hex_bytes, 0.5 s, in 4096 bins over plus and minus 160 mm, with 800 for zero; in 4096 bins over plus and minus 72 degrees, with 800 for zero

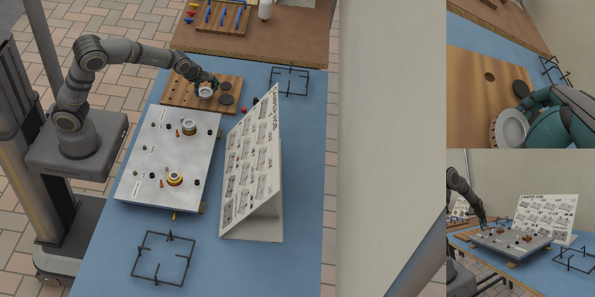R -30 1195 1314, 0 100 0, 86 0 50, 51, tips 13 5 104, 20 69 105, 5 70 105. Base. Camera 1229, 2 76 65, 100 -3 0

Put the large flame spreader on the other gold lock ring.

6B86E24C18018048698AA800800800800800800800800800800800800
